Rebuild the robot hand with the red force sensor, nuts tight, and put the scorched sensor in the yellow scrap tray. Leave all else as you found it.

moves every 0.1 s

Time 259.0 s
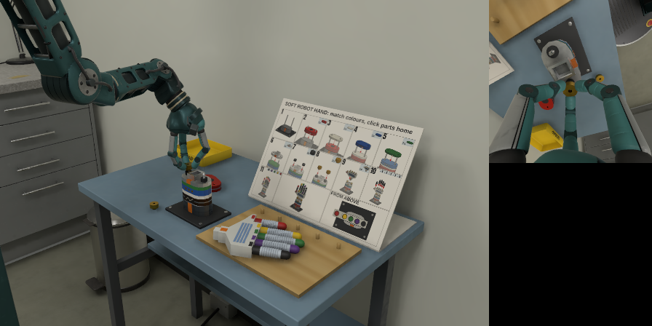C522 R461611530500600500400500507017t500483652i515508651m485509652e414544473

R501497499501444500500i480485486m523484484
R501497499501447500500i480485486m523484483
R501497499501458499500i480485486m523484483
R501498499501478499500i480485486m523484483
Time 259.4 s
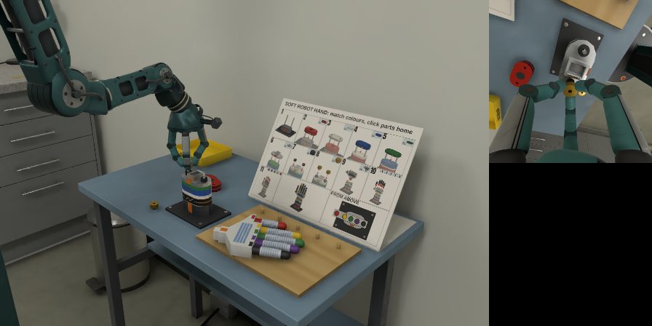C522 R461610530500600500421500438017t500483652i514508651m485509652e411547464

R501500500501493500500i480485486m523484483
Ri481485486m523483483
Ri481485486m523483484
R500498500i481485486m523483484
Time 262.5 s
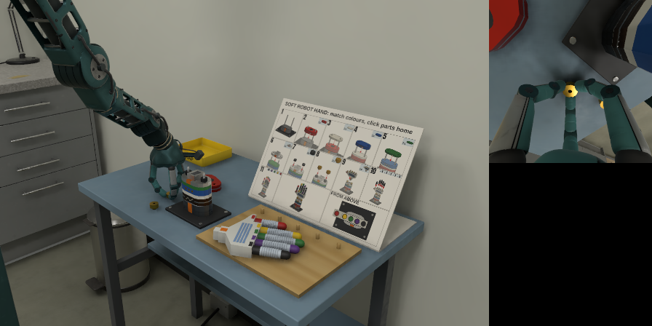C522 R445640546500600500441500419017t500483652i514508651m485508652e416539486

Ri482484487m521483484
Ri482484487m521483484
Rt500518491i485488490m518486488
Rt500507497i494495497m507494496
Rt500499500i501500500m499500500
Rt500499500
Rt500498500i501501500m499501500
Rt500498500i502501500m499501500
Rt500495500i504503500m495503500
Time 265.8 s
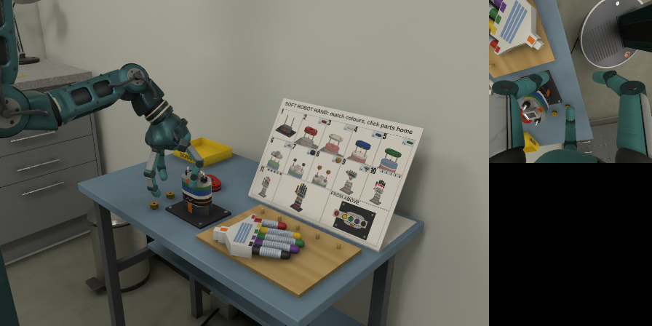C522 R458605485500600501400500505079t500452652i542524652m458524652e393548441

R511501446499525499500
R511501446499525500500
R511501446499525500500
R512501447499525499500
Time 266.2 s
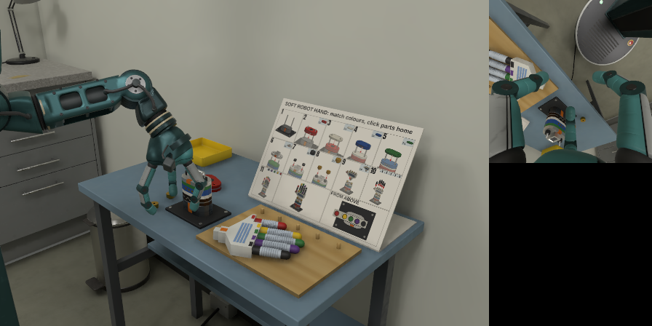C522 R462606463500600501408499540079t500452652i542524652m458524652e387548441

R511501448499524499500
R510501456499521500500
R508501465499516500500
R506501476498511500500
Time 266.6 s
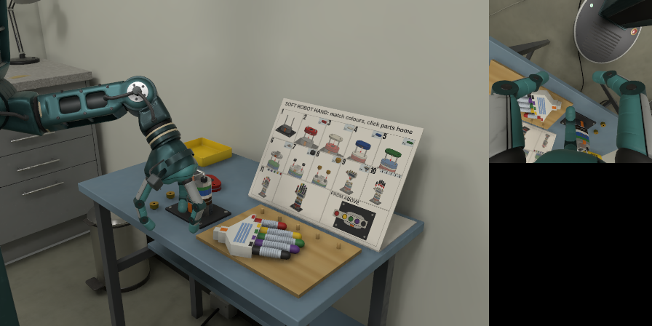C522 R466606446500600501423499564079t500452652i542524652m458524652e387548446

R504500484499507500500
R502500492499504500500
R501500497
hold
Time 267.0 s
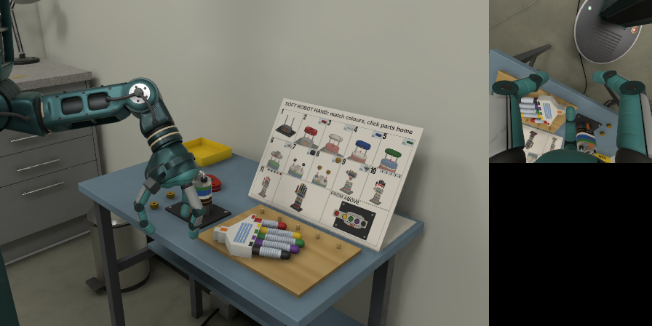C522 R467606443500600500426500567079t500452652i542524652m458524652e388548447

hold
hold
B502500503
B510500513
B521501528
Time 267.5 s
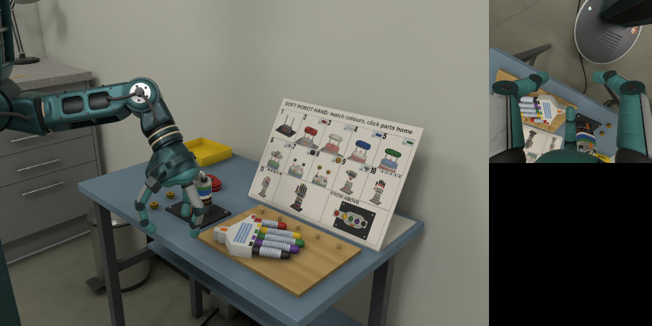C522 R467606444500600500425500566079t500452652i542524652m458524652e389548448

B533501544
B542502556
R501501505 B550503566
B554504574
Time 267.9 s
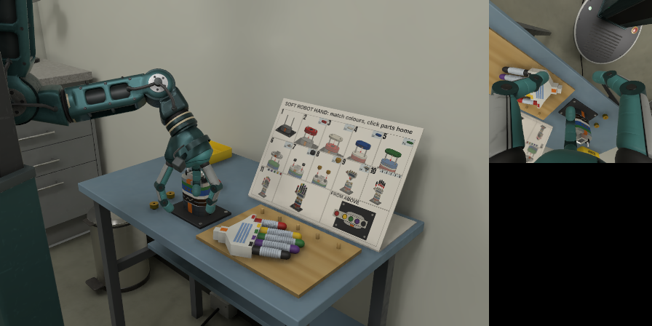C522 R472606471500600500416500554079t500452652i542524652m458524652e394548462

B556504575
B555504573
B552503567
B545503559
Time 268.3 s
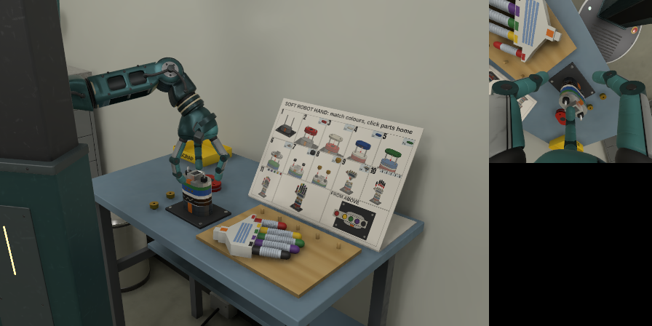C522 R471606508500600500406500535079t500452652i542524652m458524652e397548482

B536502547
B525501533
R500499496 B513501516
hold
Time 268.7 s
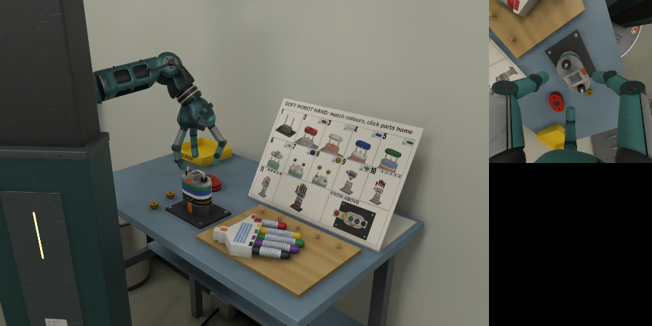C522 R468606527500600499403500525079t500452652i542524652m458524652e397548492

hold
hold
hold
hold
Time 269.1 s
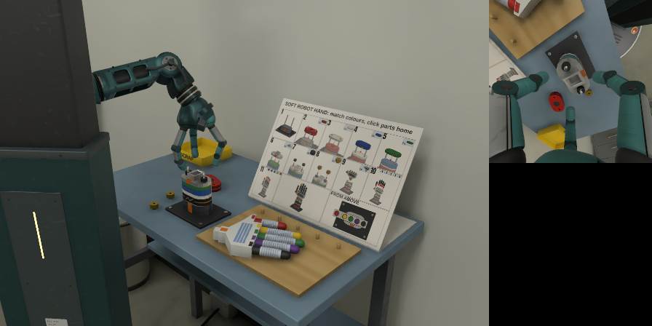C522 R469606525500600500403500526079t500452652i542524652m458524652e397548492

hold
hold
hold
hold
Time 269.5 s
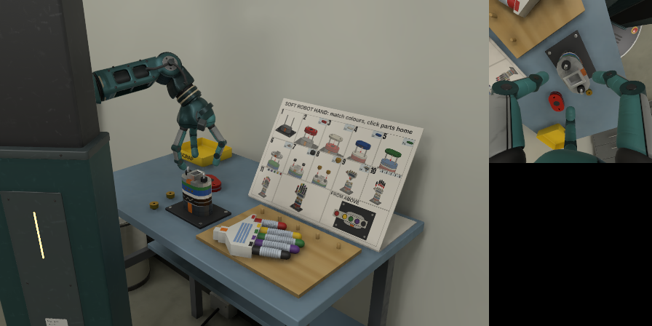C522 R469606526500600500403500525079t500452652i542524652m458524652e397548492

hold
R500506502
R500513503
R500522502
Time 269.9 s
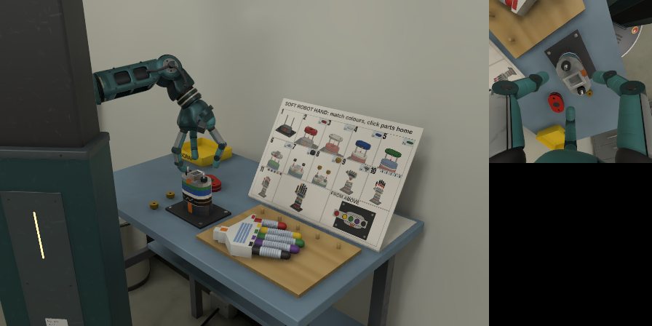C522 R468609526500600500403500525079t500452652i542524652m458524652e398548492

R500528500
R500533500500500500500
R500533500
R500528500
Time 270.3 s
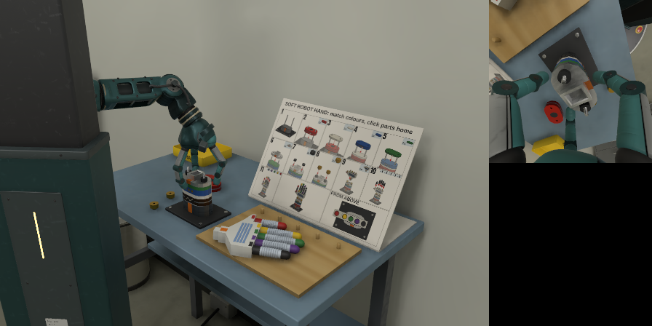C522 R469621526500600500403500525079t500452652i542524652m458524652e399548494

R500521500
R500515500
R500511500
hold
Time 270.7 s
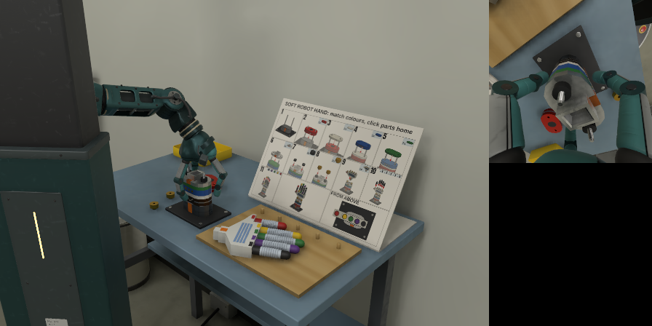C522 R468628526500600500403500525079t500452652i542524652m458524652e401549495

hold
R500500500
Rt500505500i496497500m504498500
hold
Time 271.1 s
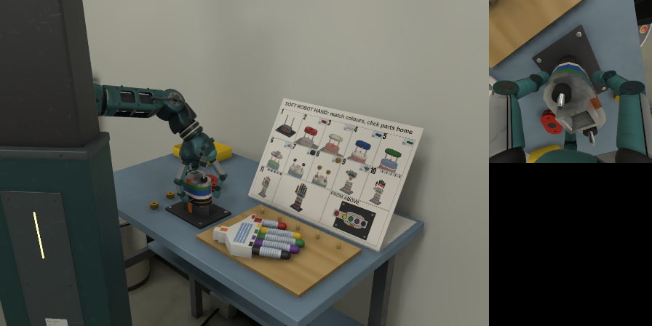C522 R468629526500600500403500525076t500454652i540523653m460523652e401549495

Rt500505500m504498500
Rt500505500i496497500m504498500
Rt500504500i496497500m504498500
Rt500505500i496497500m504498500
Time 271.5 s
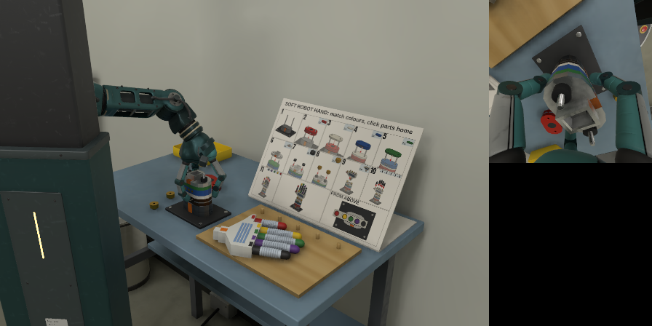C522 R468629526500600500403500525066t500460652i537521653m464521652e401549495

Rt500499500i500500499m504498500
Rt500501500i499499499m501500500
Rt500504499i494496498m504498499
Rt500508498i489493498m508495498
Rt500509498i487492497m511494497
hold
Rm509495498
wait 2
R500494500t500509498i485491496m511494497
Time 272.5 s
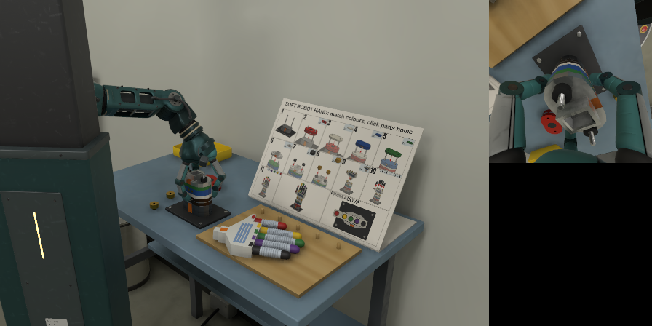C522 R469629526500600500403500525062t500462652i536521652m467519652e401549495

R500488500t500510498i484490496m512494497
R500480500m511494497
R500474500i485490496
R500467500m511495497
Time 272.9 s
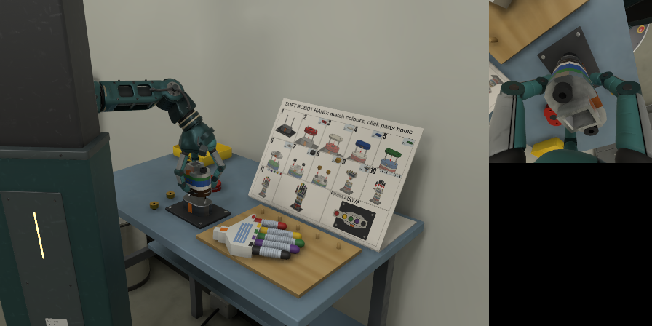C522 R469622526500600500403500525060t500463652i537521652m468518652e399548494

R500465500
R499469500i484490496m511496497
R500474500i484490496m511496497
R500479499i484490496m511496497
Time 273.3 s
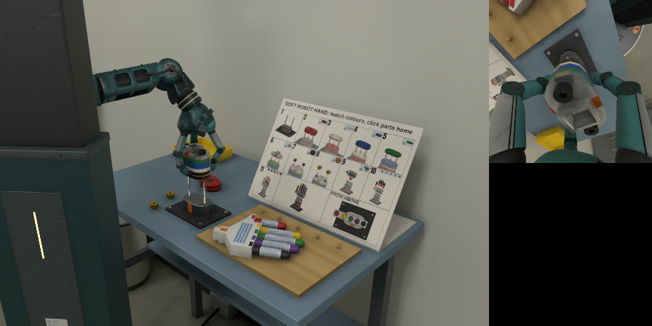C522 R469610526500600500403500525060t500463652i537521653m468518652e398548492

R500483499i484490496m511496497
R499487500i484490496m511497497
R500491500i484490495m511497497
R500494500i484489495m511497497
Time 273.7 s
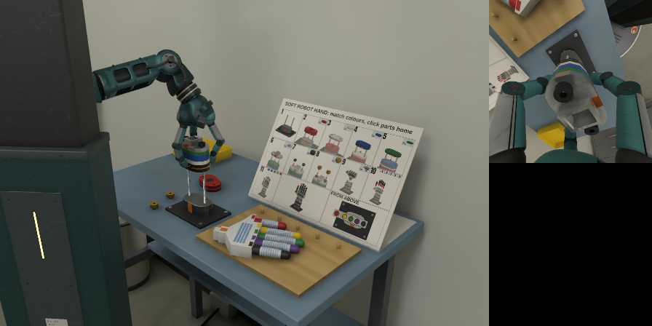C522 R469605526500600500403500525060t500464652i537521653m469518652e397548492

Ri484489495m511498497
R500498500i484489495m511498497
Ri484489495m511498497
Ri484489496m511498498
Rt501507498i484489496m511499498
R500497501i484489496m511499498
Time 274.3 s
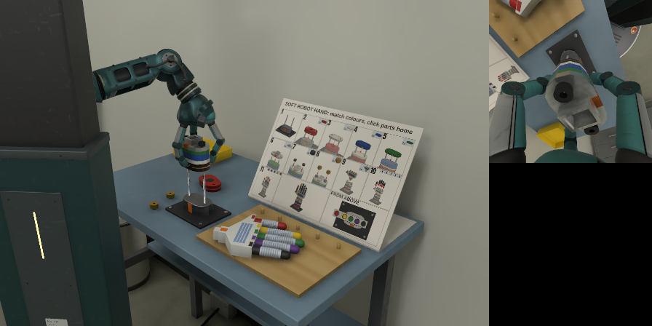C522 R469604526500600500403500525060t500464652i537521653m469518652e398548492

R500492504500499500500i484489495m511499497
R499487510500497500500i484489495m510499497
R498490520500495500500t501507498i484489495m510500497
R498496530500492501500t501507498i484489495m510500497
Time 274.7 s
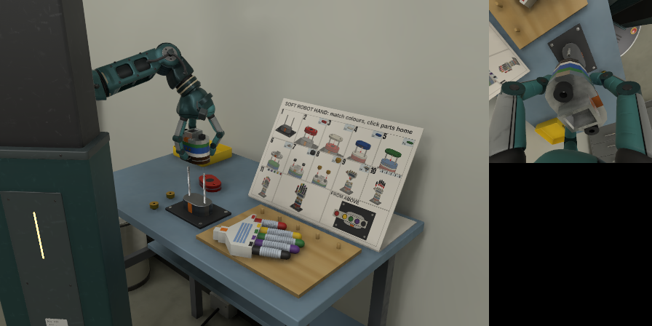C522 R468601532500600500402500520060t500464652i537521653m469518652e399548493

R498499538500490500500t501507498i484489495m510500498
R497499541500489500500t501507498i484489495m510500498
R497500542500489500500t501507498i484489495m510500498
R497500543500489501500i484489495m510501498
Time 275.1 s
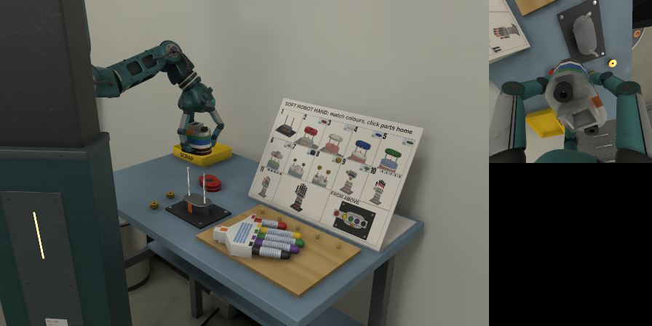C522 R467602549500600499400500505060t500464652i537521653m469518652e406549498

R497500543500489501500i484489495m510501498
R497499543501489500500t501506498i484489495m511501498
R497499542501489500500t501506498i484489495m511501498
R497499542501489500500t501506498i484489495m511501498
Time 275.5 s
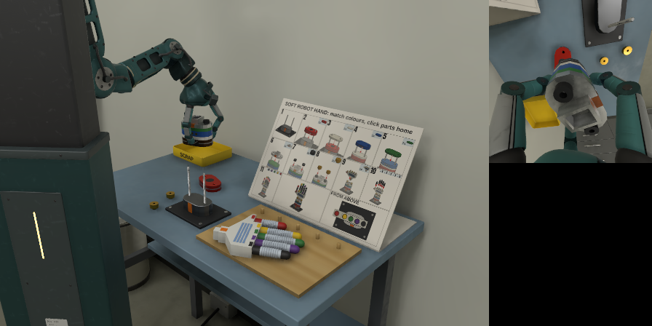C522 R465602567500600499401500489060t500464652i537521653m469518652e413548507

R497500542500489500500i484489495m511502498
R497500543500488500500i484489495m511502498
R497499542500488500500i484489495m511502498
R497499542501489500500i484489495m511502498
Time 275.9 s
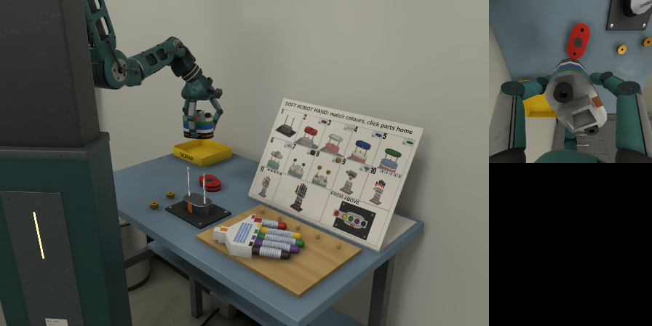C522 R464603582500600499403500474060t500464652i537521653m469518652e417546519

R496499542501489500500i484489495m511502498
R496499542501489500500i484489495m511502498
R497499542501489500500i484489495m511502498
R497499542500489500500i484489495m511502498
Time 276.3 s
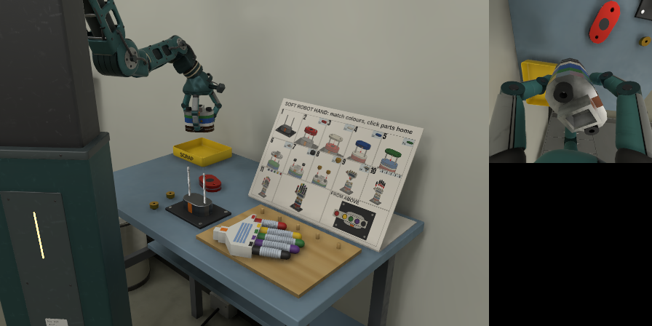C522 R463604602500600500409500458060t500464652i537521653m469518652e421542532

R497499542500489500500i484488495m511502498
R497499541501490500500i484488495m511502498
R497499536501491500500i484488495m511502498
R498498531500492500500i484488495m511502498
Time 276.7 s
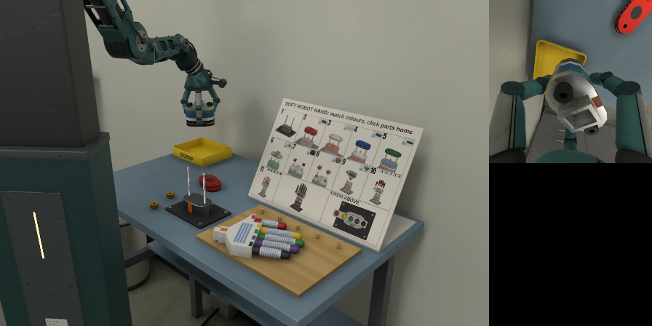C522 R461604618500600499416500445060t500464652i537521653m469518652e424533546

R499498524500493500500i484488495m511502498
R499498518501495500500i484488495m511502498
R498499512501497500500i485488495m511502498
R499498508501498500500i485488495m511502498
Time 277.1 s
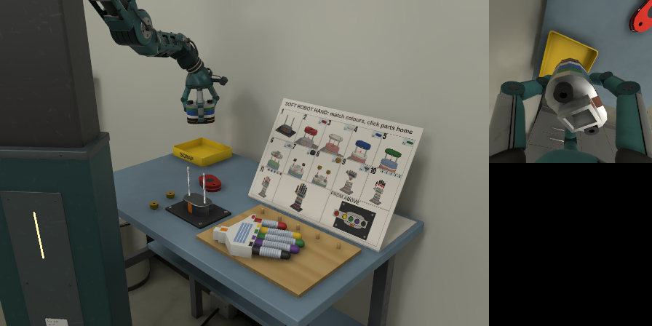C522 R461604625500600500420500440060t500464652i537521653m469518652e426526555

R499498504i485488495m510502498
R500498502500499500500i485488495m510502498
R500498500i485488495m510502498
Ri485488495m510502498
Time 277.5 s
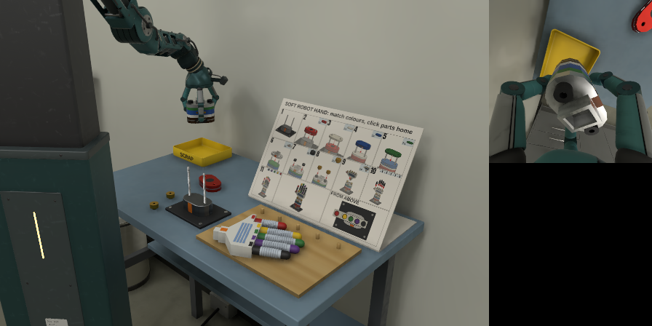C522 R461604626500600500421500439060t500464652i537521653m469518652e427525556

Ri485488495m510502498
Ri485488495m510502498
Ri485488495m510502498
R500502500i485488495m510502498e499504500
R500508500i485488495m510502498e499510500
R500516500i485488495m510502498e499518500
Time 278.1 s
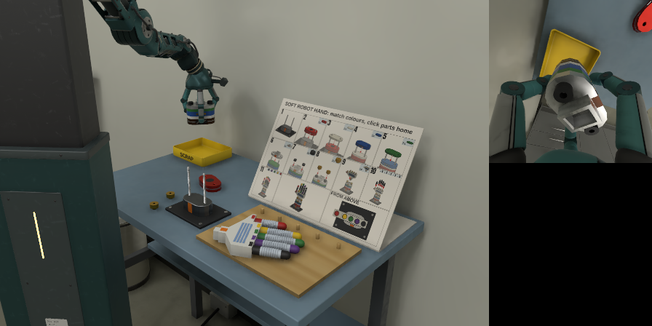C522 R461606626500600500421500439060t500464652i537521653m469518652e427527556

R500522500i485488495m510502498e500521501
R500527500i485488495m510502498e500520503
R500525500i485488495m510502498e500519503
R500521500i485488495m510502498e500520501
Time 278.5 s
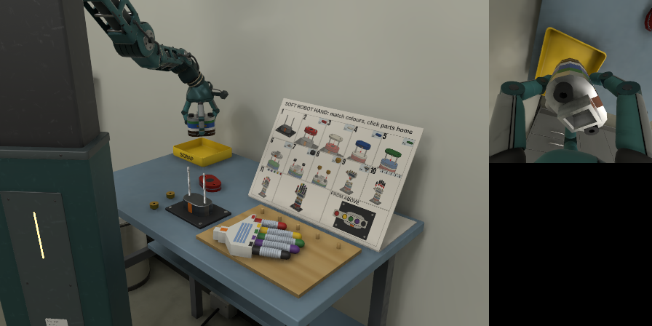C522 R461617626500600500421500439060t500464652i537521653m469518652e427535557

R500519500500500499500i485488495m510502498e499521500
R500518500i485488495m510502498e499522500
R500519500i485487495m510502498e500522500
R500520500i485487495m510502498e500522500
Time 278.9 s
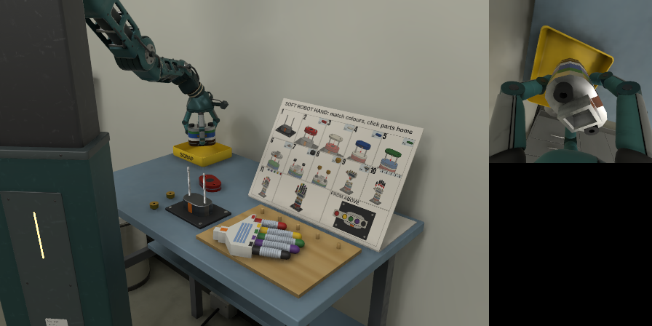C522 R461626626501600500421501439060t500464652i537521653m469518652e427544557

R500520500i485487495m510502498e500522500
R500519500i485487495m510502498e500522499
R500516500i485487495m510502498e499524498
R500510500i485487495m510502498e499522496
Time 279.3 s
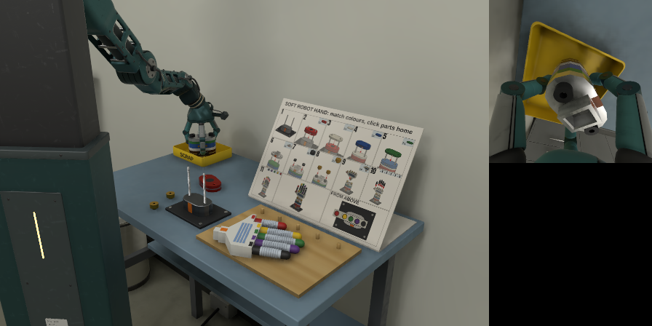C522 R461635626501600500421501439060t500464652i537521653m469518652e427554556

Ri485487495m510502498
Ri485487495m510502498
Ri485487495m510502498
Ri485487495m510502498
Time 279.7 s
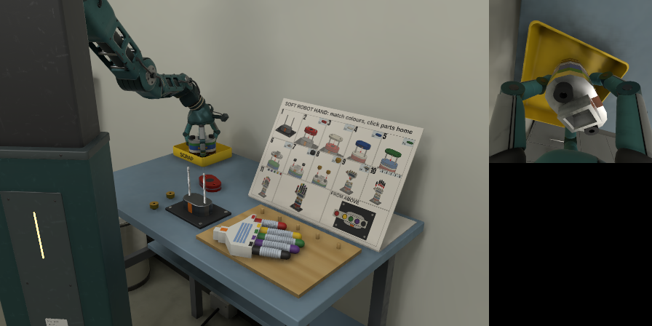C522 R461636626501600500421501439060t500464652i537521653m469518652e426557556

Ri485487495m510502498
R500500499i485487495m510502498
R501502497i485487495m510502498
R502504496500500501500i485487495m510502498
R502504497i485487495m510502498
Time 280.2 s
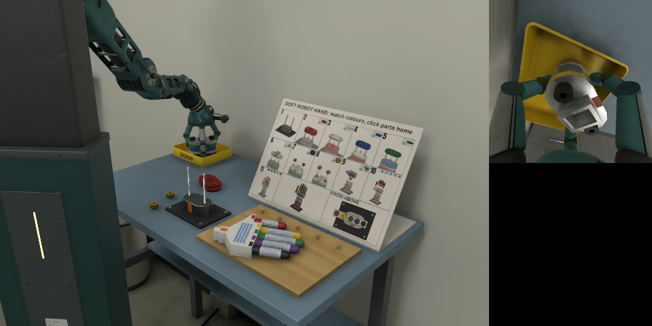C522 R461637625500600500421500439060t500464652i537521653m469518652e427557555

R501503499i485487495m510502498
Ri485487494m510502498
Ri485487494m510502498
Ri485487495m510502498
Ri485487495m510502498
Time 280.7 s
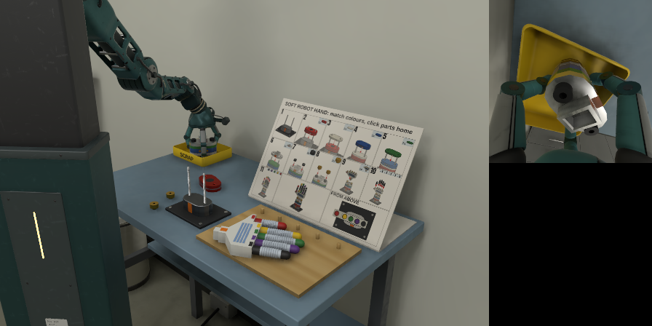C522 R461638625500600500421500439060t500464652i537521652m468518652e427556556

R500501500t500504499i490491497m506500499
Rt500501500i498498500m502500500
Rt500499500i501500500m499500500
Rt500498500m499501500
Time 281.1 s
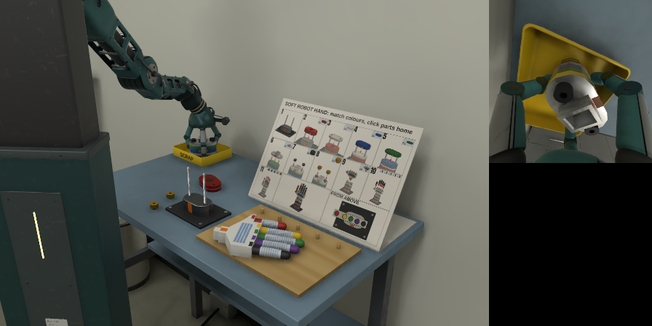C522 R461638625500600500421500439062t500463652i539522653m468518652e427556556

Rt500498500i501501500m498501500
Rt500497500i501501500m497501500
Rt500492500i505503500m492505500
Rt500491501i506503500
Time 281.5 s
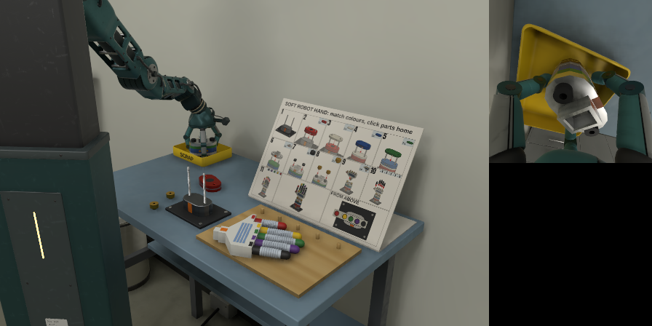C522 R462638625500600500421500439069t500459652i540523653m465520652e427556556

Ri503502500
Ri499500500
Rt500499500m498501501
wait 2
R500491500
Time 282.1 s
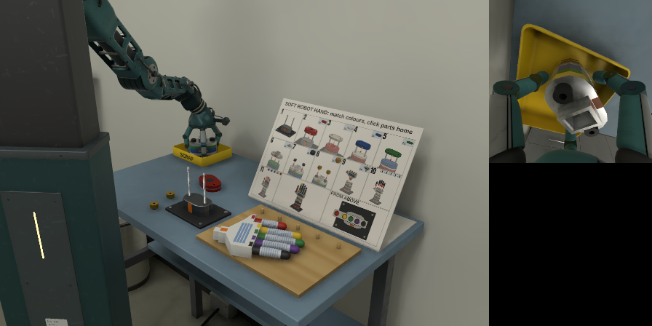C522 R461638625500600500421500439080t500452653i542524653m458524653e427556556

R500481500
R499471500
R499465499
R499461500
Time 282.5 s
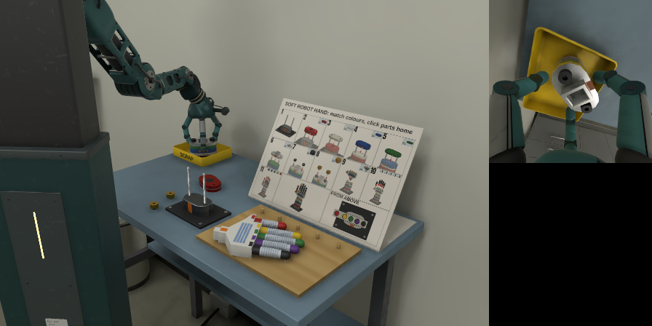C522 R461629625500600500421500439080t500452653i542524653m458524653e426560552

R501462498499502500500t500497500i502501500m498501500
R504471482499511500500t500496500i503502500m497502500
R507483464500522500500
R510495451500529500500
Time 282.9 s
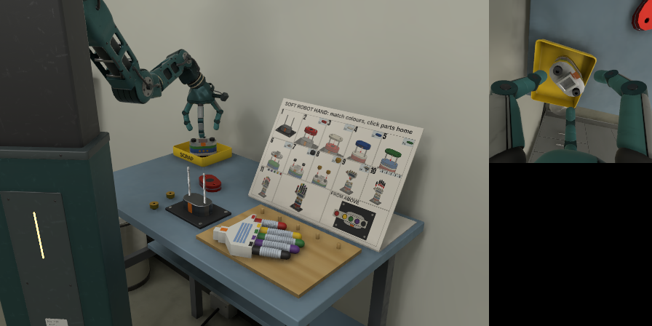C522 R463615618500600500413500451086t500449653i544526653m456526653e425564547

R511501447500532500500
R512504445499534501500
R512505445499534501500
R512505445499534500500
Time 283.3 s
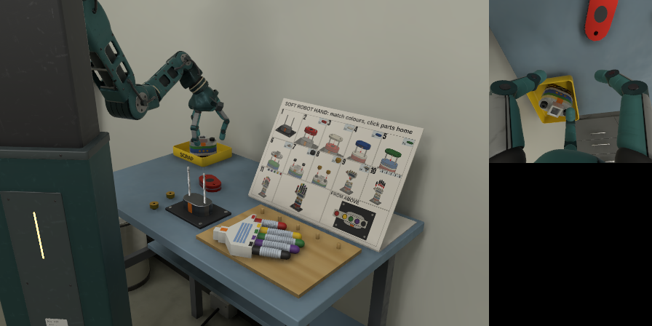C522 R467615599500600501401500490087t500448653i545526653m455526653e424571536

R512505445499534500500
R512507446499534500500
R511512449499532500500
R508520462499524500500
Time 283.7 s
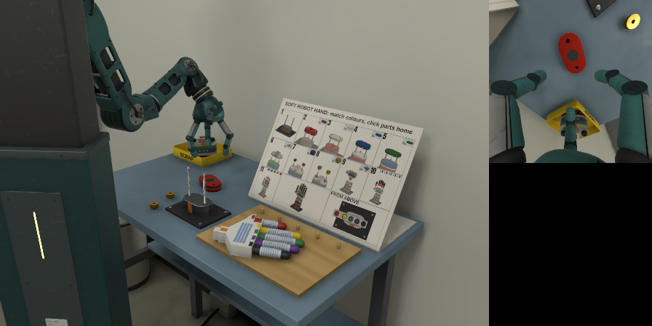C522 R472618577500600501407499537087t500448653i545526653m455526653e423575526

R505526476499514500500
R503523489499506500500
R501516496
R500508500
